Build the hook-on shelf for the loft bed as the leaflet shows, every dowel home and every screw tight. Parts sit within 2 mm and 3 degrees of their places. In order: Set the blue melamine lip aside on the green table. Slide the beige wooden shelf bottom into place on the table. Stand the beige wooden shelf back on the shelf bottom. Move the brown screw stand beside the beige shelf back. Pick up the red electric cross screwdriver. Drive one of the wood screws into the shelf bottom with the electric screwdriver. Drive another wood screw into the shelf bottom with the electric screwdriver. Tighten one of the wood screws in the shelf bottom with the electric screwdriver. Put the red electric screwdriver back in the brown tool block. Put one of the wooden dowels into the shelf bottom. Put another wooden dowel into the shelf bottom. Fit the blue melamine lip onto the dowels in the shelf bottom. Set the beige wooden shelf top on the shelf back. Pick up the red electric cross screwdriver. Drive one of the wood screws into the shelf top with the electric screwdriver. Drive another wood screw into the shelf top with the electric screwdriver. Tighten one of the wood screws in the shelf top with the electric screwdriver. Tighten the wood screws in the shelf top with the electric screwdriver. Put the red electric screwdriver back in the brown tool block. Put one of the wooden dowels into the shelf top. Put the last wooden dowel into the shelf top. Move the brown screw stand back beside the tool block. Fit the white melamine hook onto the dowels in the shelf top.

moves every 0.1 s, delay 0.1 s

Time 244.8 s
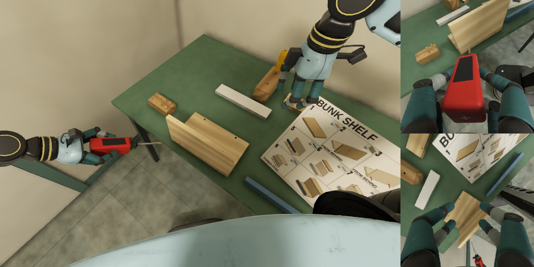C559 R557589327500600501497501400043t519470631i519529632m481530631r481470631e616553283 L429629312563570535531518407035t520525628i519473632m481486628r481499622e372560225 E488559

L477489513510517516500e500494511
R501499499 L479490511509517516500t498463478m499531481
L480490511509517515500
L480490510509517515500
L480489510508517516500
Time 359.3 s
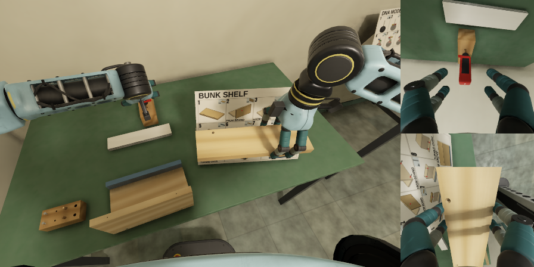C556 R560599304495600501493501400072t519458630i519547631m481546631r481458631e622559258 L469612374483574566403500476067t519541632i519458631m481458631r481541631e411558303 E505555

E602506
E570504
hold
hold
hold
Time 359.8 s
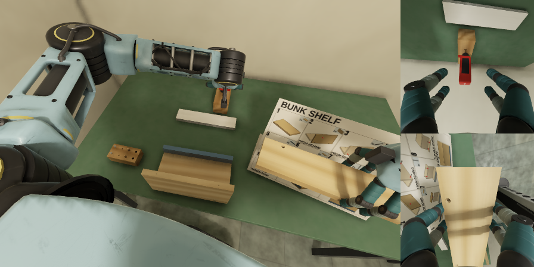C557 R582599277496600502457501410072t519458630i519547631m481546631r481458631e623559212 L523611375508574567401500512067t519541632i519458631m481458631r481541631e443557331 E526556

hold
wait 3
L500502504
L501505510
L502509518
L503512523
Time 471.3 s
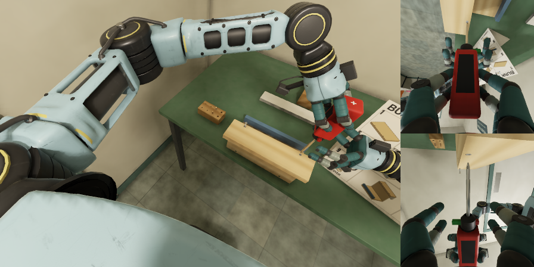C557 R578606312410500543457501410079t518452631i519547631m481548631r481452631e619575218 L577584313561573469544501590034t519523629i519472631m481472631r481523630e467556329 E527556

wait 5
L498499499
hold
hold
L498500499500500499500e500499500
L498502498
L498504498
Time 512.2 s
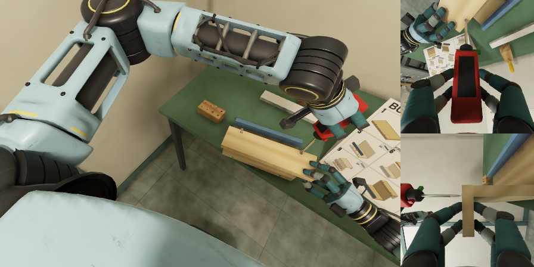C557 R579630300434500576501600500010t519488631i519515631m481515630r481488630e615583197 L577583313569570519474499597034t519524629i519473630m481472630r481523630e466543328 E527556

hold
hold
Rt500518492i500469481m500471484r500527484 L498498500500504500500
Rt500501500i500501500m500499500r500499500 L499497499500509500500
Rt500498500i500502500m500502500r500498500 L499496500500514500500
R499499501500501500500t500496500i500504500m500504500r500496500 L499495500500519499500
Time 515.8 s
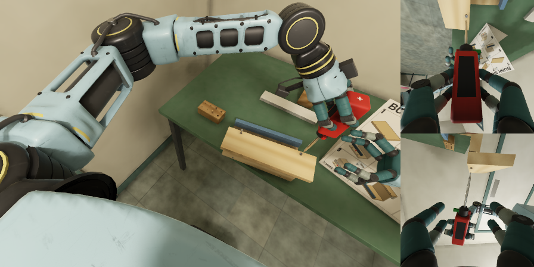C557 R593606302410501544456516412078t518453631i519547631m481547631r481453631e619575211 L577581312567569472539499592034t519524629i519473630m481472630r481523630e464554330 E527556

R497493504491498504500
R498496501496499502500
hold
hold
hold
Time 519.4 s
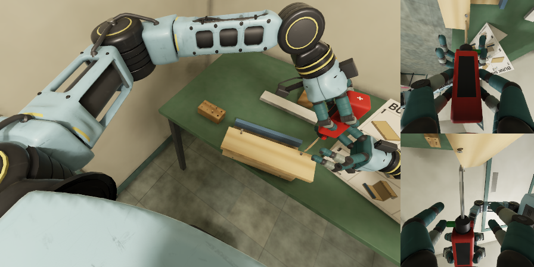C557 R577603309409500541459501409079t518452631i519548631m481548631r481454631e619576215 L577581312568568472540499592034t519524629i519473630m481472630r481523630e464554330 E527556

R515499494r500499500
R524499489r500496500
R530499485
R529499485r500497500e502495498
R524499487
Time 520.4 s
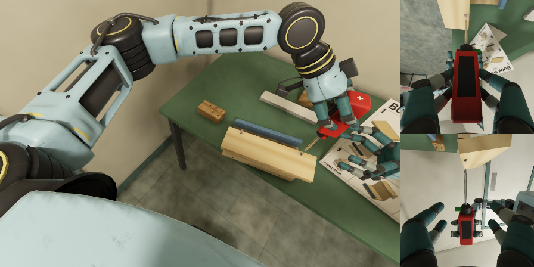C557 R592603304409500541459501409079t518452631i519548631m481548631r481453631e620574213 L577581312568568472540498592034t519524629i519473630m481472630r481523630e464554330 E527556

R490499506 Lt499464481i501553463m501552465r501450463
R483499510
R479499513 Li501553464m501552465r501450463
R475499514 Li501553464m501553465r501450463
R475500514 Lt501463481i501553464m501553465r501450463
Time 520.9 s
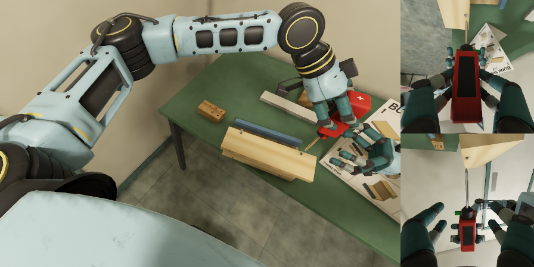C557 R587603307409500541459501409079t518452631i519548631m481548631r481452631e619574215 L577581312568568472540498592034t518524629i519473630m481472630r481523630e464554330 E527556

R478500512
R482500510 Li501553463m501553464r501450463
R488499505
R493499500
R495499495
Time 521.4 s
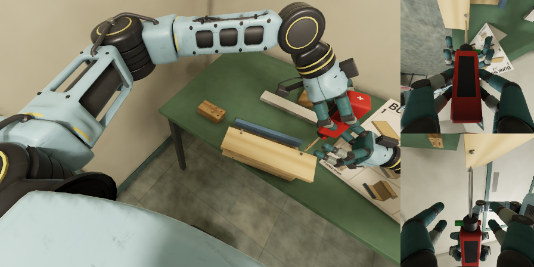C557 R579603312409500541459501409079t518452631i519548631m481548631r481452631e619576218 L577581312568568472540498592034t519524629i519473630m481472630r481523630e464554330 E527556

R496499493 L498499499
R495499492
R496498493
R496498494
R496499494 Lt499464481i501553463m501553464r501450463
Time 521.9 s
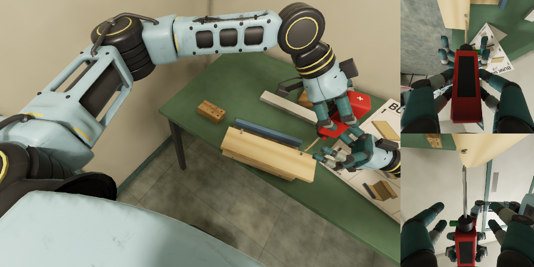C557 R578603310409500541459501409079t518452631i519548631m481548631r481452631e619576216 L577581312568568472540498592034t519524629i519473630m481472630r481523630e464554330 E527556

R496500494 Li501553463m501553464r501450463
R496500494 Li501553463m501553464r501450463
R496499495 Li501553463m501553464r501450463
R496499495 Li501553463m501553464r501450463
Li501553463m501553464r501450463
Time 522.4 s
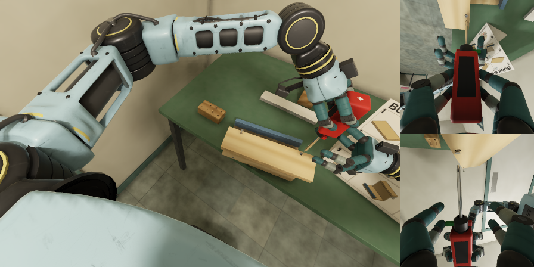C557 R577603308409500541459501409079t518452631i519548631m481548631r481450631e619575214 L577581312567568472540498592034t518524629i519473630m481472630r481523630e464554330 E527556

R497499496
Rr500504501
Rr500506501
Rr500507501
Rr500508501
Rr500509501
Rr500509501
Rr500510501
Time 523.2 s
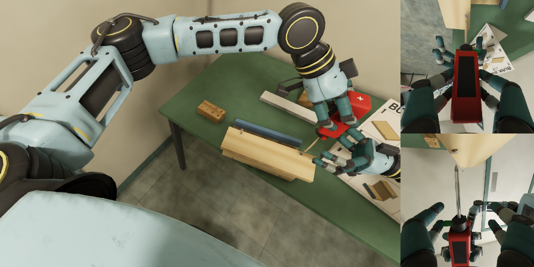C557 R577603307409500541459501409079t518452631i519548631m481548631r481448631e619575213 L577581312567568472540499592034t518524629i519473630m481472630r481523630e464554330 E527556

Rr500510501
Rr500510500
Rr500501500
R498499499
R498499498r500499500
R497499497r500499500
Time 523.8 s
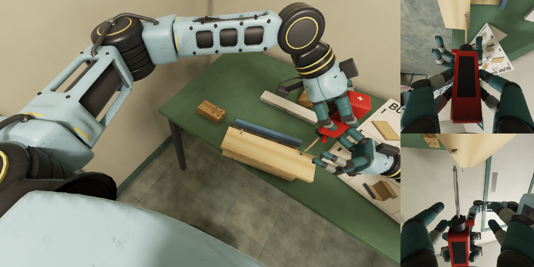C557 R577603307409500541459501409079t518452631i519548631m481548631r481454631e619575213 L577581312568568472540498592034t518524629i519473630m481472630r481523630e464554330 E527556

R497499497r500499500
R497499496r500499500
hold
R497500497
hold
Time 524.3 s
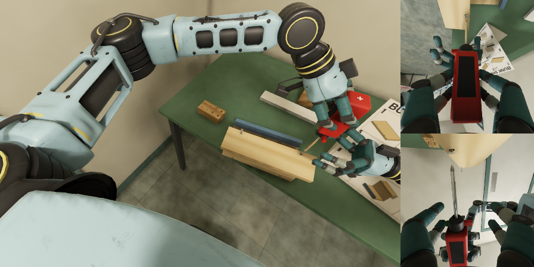C557 R576603306409500541459501409079t518452631i519548631m481548631r481451631e619575212 L577581312568568472540498592034t518524629i519473630m481472630r481523630e464554330 E527556

R498499500
R500499502r500503500
R502499506
R503499509r500503500
R503499511r500501500
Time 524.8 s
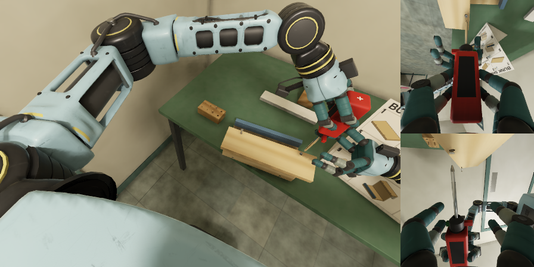C557 R577603306409500541459501409079t518452631i519548631m481548631r481452631e619575213 L577581312568568472539498592034t518524629i519473630m481472630r481523630e464554330 E527556

R503499509
R505499505r500499500
R511499498
R520499491
R528499485
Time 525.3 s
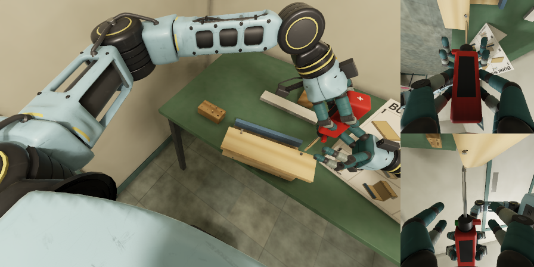C557 R579603309409500541459501409079t518452631i519548631m481548631r481452631e619576216 L577581312568568472540498592034t518524629i519473630m481472630r481523630e464554330 E527556

R532499484
R529499486e501495499
R521499490
hold
hold
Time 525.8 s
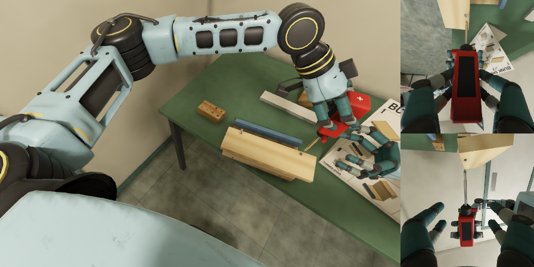C557 R591603304409500541459501409079t518452631i519548631m481548631r481452631e619574214 L577581312568568472540498592034t518524629i519473630m481472630r481523630e464554330 E527556

R499499499
hold
hold
R495500493497502502500 L490493503500498500500
R491501487493505504500 L480488507500495500500e482491503
R486502478488509507500 L467483513499494500500
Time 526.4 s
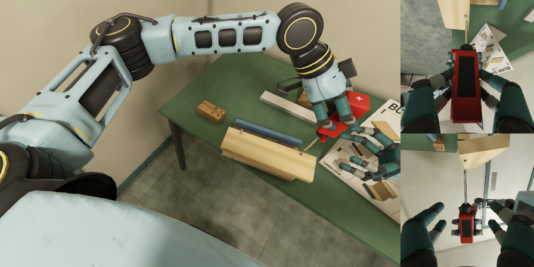C557 R592603303409500542458499409079t518452631i519548631m481548631r481452631e619574213 L576580312568568473539498592034t518524629i519473630m481472630r481523630e463554330 E527556

R482502472485512509500 L459483515499494500500
R480502468484513511500 L455487517499496500500
R479502467483513512500t500501500i500498500m500498500r500502500 L454492518e459500501
R479502469483513512500i500499500m500499500r500501500 L455497518
R478502471483513513500i500498500m500498500r500502500 L456499518
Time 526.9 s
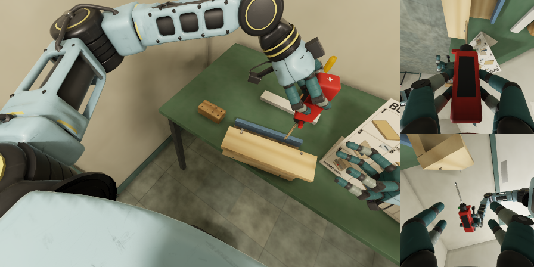C557 R586604292418498557445474421078t518452631i519547631m481547631r481452631e620568196 L560575320570568477532499595034t518524629i519473630m481472630r481523630e448552332 E527556

R476503472484513513500t500505500i500492500m500492500r500508500 L457500518
R475502473485513514500t500503500i500497500m500497500r500503500 L457500519500500501500
R475502474485513514500t500508500i500488500m500488500r500512500 L458499520
R474503476486513515500t500501500i500498500m500498500r500501500 L459499519
R474504479486513516500t500501500i500501500m500501500e495491489 L465499516e473502491
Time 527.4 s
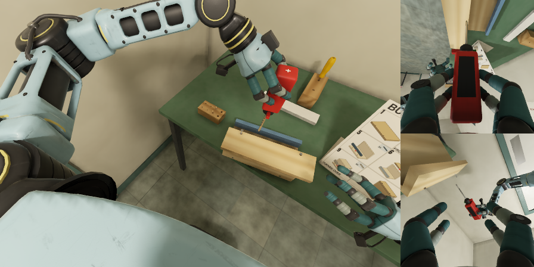C557 R576606281432498573439446442064t518459631i519539631m481539631r481460631e617559182 L543576328570568478532499595034t518524629i519473630m481472630r481523630e432555330 E527556

R474506483487513516500t500501500i500502500m500502500r500498500 L471499512
R474509488488513517500 L482499507
R473512492489513517500t500501500i500499500m500499500r500501500
R472516498490513518500t500505500i500491500m500491500r500508500
R472519503490513519500t500503500i500497500m500497500r500503500
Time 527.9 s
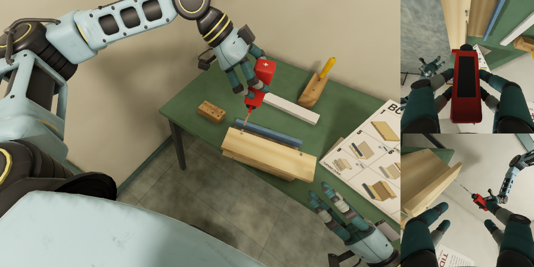C557 R566609276448498585447423465064t518460631i519540631m481540631r481460631e615556178 L534576332569568477532499595034t518524629i519473630m481472630r481523630e424556327 E527556

R472522507491513519500t500509499i500487499m500487499r500513499
R471524510491513519500t500501500i500499500m500499500r500501500
R470525513491513519500i500502500m500501500
R469526515491513519500t500499500i500503500m500503500r500497500e498550532
R471526518492514519500i500502500
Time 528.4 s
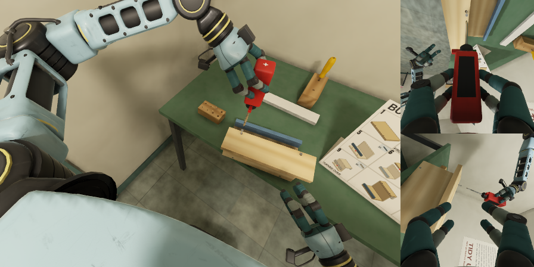C557 R555619281466496594466407484053t518464631i519534631m481534631r481466631e617571187 L534576332569569477532499595034t518524629i519473630m481472630r481523630e423556327 E527556

R473525522492514519500i500499500m500499500r500501500
R477524528493513519500t500501500m500499500r500501500
R480522532494513518500
R486517531495510515500
R492512526497508511500
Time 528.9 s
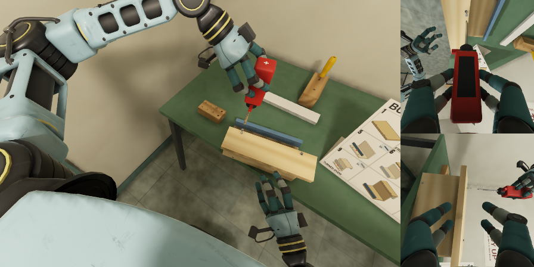C557 R545628292485498599491400497052t518466631i519534631m481534631r481466631e612591201 L534575332569569477532499595034t518524629i519473630m481472630r481523630e424555327 E527556

R497507516
R499503507499502503500
R500500501499501501500
hold
hold
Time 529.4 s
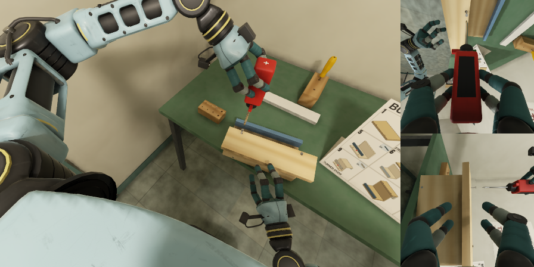C557 R544631298490500600499400500052t518466631i519534631m481534631r481466631e608598206 L534575332569569477532499595034t518524629i519473630m481472630r481523630e424555327 E527556

hold
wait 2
R501500498
L500498498
hold
R500499499
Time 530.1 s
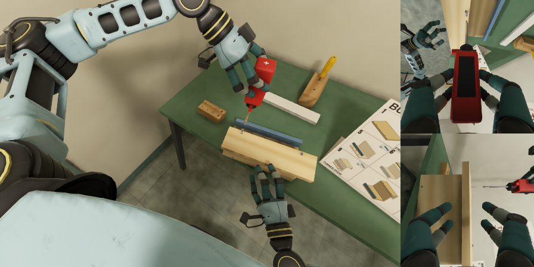C557 R544631298490500600499400500052t518466631i519534631m481534631r481466631e608598206 L534575332569569477532499595034t518524629i519473630m481472630r481523630e424555327 E527556

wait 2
R500500503
R499500506
R498500511
R497500514
R497500517
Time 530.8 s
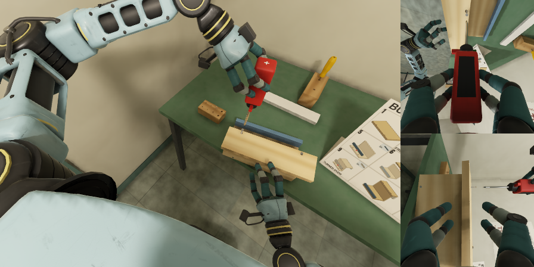C557 R544631300490500600499400500052t518466631i519534631m481534631r481466631e608599207 L535575332569569477532499595034t518524629i519473630m481472630r481523630e424555327 E527556

R497500517
R497501517e496503515 L499499498
R497501517
R496500518
R497499517t500505500i500495500m500495500r500505500
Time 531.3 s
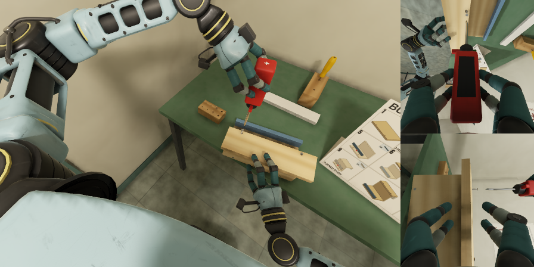C557 R543632307490500600499400500052t518466631i519534631m481534631r481466631e606601212 L535575332569569477532499595034t518524629i519473630m481472630r481523630e424555327 E527556

R498499515
R499499511t500505500i500495500m500495500r500505500
R499499507t500505500i500495500m500495500r500505500
Rt500505500i500495500m500495500r500505500
Rt500504500i500495500m500495500r500505500
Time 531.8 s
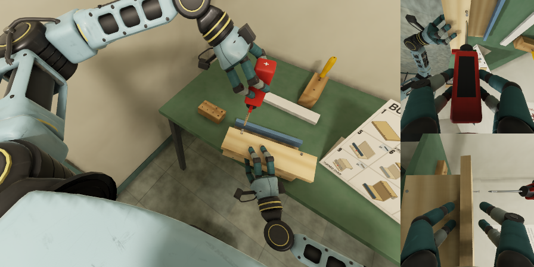C557 R542632313490500600499400500040t518472631i519528631m481528631r481471631e604602216 L534575332569569477532499595034t518524629i519473630m481472630r481523630e424555327 E527556

Rt500504500i500495500m500495500r500505500
Rt500504500i500495500m500495500r500505500
Rt500504500i500495500m500495500r500505500
Rt500504500i500495500m500495500r500505500
Rt500504500i500495500m500495500r500505500
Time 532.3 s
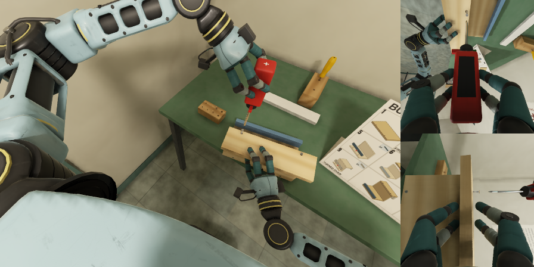C557 R542632314490500600499400500026t518478631i519521631m481521631r481478631e604602216 L534575332569569477532499595034t518524629i519473630m481472630r481523630e424555327 E527556

Rt500504500i500495500m500495500r500505500
Rt500504500i500495500m500500501r500505500
Rt500504500i500495500m500501500r500505500
R500500499t500499500i500499500r500505500
Rt500499500i500500499r500502500
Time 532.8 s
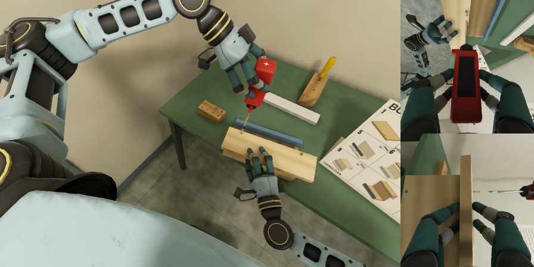C557 R542632314490500600499400500015t518484631i519516632m481519632r481486631e604602216 L534575332569569477532499595034t518524629i519473630m481472630r481523630e424555327 E527556

R500499499t500511496i500483493m500482493r500515493
R500498499t500525488i500463478m500462479r500534478
R500497500500501499500t500534478i500452459m500451460r500546459
R501497503500504499500t500534477i500453458m500452459r500546458
R502497507501506500500r500546457
R503498510501508500500 L500499500
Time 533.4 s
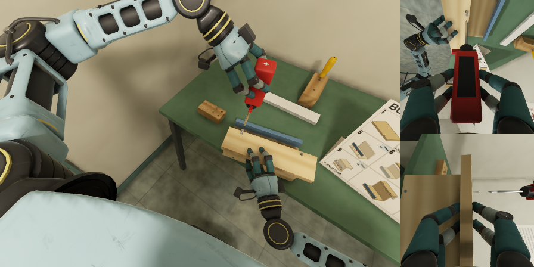C557 R542631314491500600499400500011t519486630i519513631m481515630r481488631e604602216 L535575332569569477532499595034t518524629i519473630m481472630r481523630e424555327 E527556

R505498512500509500500 L501500502
R505498513500510500500t500532479 L504502505
R506498513500510500500 L506502508500500499500
R505499511500509499500 L507502509
R505499509500508499500 L508501510t501464482i499553463m499553464r499450464
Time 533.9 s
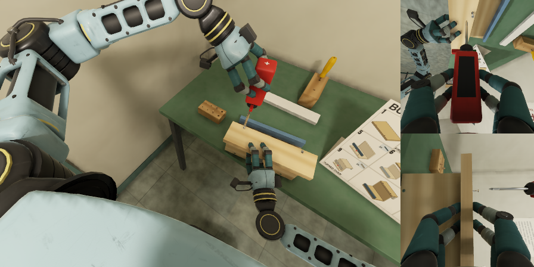C557 R544631320504500600499400500010t519487629i519514631m481515630r481488631e599606220 L536576334569568477532499595034t518524629i519473630m481472630r481523630e426556327 E527556

L508500509e510498504
R503499502 L509499509500500500500
R502499500 L509499509
L509499508
L507498508
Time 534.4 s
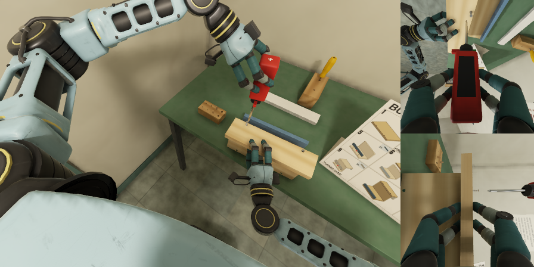C557 R545631322509500600499400500010t519487629i519514631m481514630r481488631e598607221 L539577338570568477532499595034t519524629i519473630m481472630r481523630e429556328 E527556

L506498507
L504498504
hold
hold
hold
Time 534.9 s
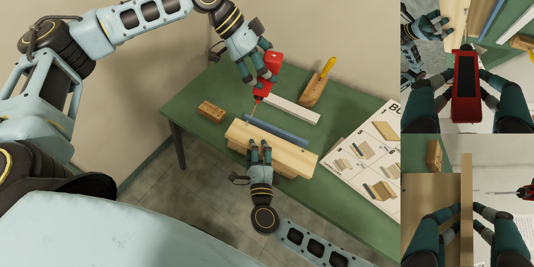C557 R545631322509500600499400500010t519487629i519514631m481514630r481488631e598607221 L541577341570568477532499595034t519524629i519473630m481472630r481523630e432556329 E527556

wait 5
R502499499499502501500
R502499499498501501500
R502498498496501502500
R502498498495500503500
R501499498494500504500i500453457
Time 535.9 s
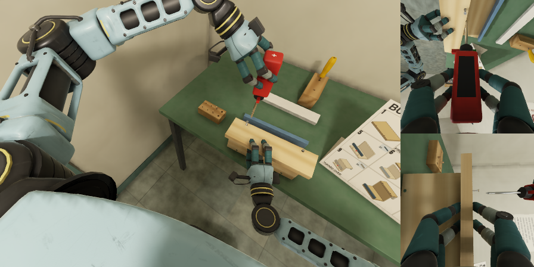C557 R545631322509502600500400502010t519487629i519514631m481515630r481488631e598607221 L541577341570568477532499595034t519524629i519473630m481472630r481523630e432556329 E527556

R501499498494500504500
R501500497495500503500
R501500497495500503500
hold
hold
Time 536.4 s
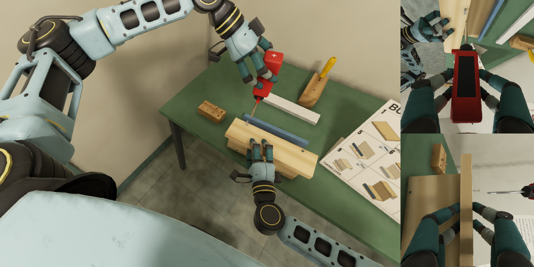C557 R545630322507509599505401509010t519487629i519513631m481515631r481488631e600606221 L541577341570568477532499595034t519524629i519473630m481472630r481523630e432556329 E527556

hold
hold
R501501497500500500500
R500501498501499500500
hold
hold
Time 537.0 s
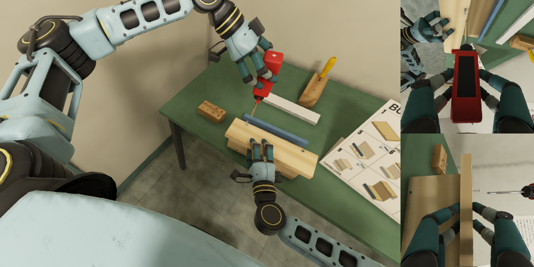C557 R545630322507509599505400509010t519487629i519513630m481515630r481488631e600606220 L541577341570568477532499595034t519524629i519473630m481472630r481523630e432556329 E527556

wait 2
R500500498500500500500 L499500498
R500500498501499500500 L498502498
L497504497
L496505497
R500499498500500500500 L496505497
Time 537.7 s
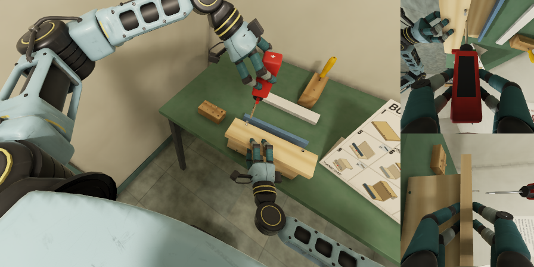C557 R545630322506508600504400508010t519487629i519513630m481515630r481488631e600606220 L541578341570568477532499595034t519524629i519473630m481472630r481523630e431557329 E527556

Rt500532480 L496504498
L497502498
hold
hold
hold
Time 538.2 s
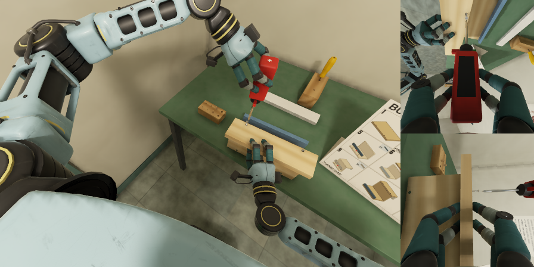C557 R545630321506508600504400508010t519487629i519513630m481515630r481488631e600606220 L540580340570568477532499595034t519524629i519473630m481472630r481523630e430557329 E527556

L500500498
L499501498
L499502498
L499503499
L500503499
L500503499501500501500
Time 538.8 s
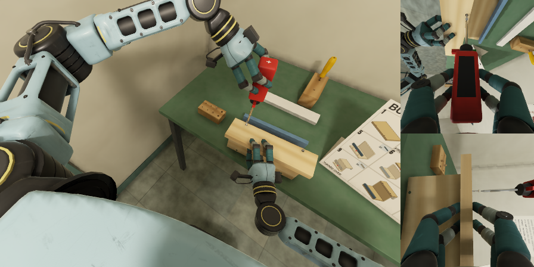C557 R545630321506508600504400508010t519487629i519513630m481515630r481488631e600606220 L539580340570568477532499595034t519524629i519473630m481472630r481523630e430558329 E527556

L500502498
L500502498
L500502498500500500500
L501503499
R500500499 L501504499
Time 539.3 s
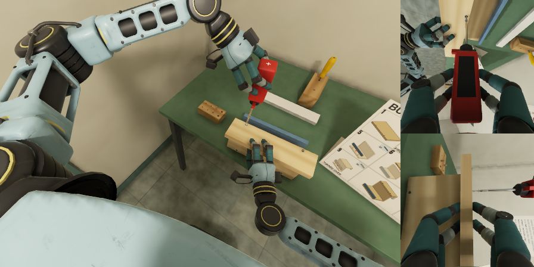C557 R545630322506508600504400508010t519487629i519513630m481515630r481488631e600606220 L540582340569568477532499595034t519524629i519473630m481472630r481523630e430558329 E527556

L501506498
L501507498
L501507498
L501507498
hold
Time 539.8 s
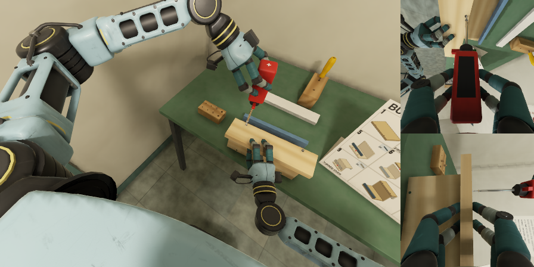C557 R545630322506508600504400507010t519487629i519513630m481515630r481488631e600606221 L540582341570568478532499595034t518523629i519473630m481472630r481523630e430559329 E527556

L502507499
hold
hold
hold
hold
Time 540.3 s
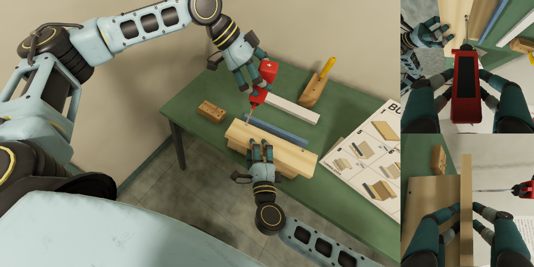C557 R545630322506508600504400507010t519487629i519513630m481515630r481488631e600606221 L540582341570568478532499595034t518523629i519473630m481472630r481523630e430559330 E527556

hold
Rt500531481i500453456r500546456
hold
hold
hold
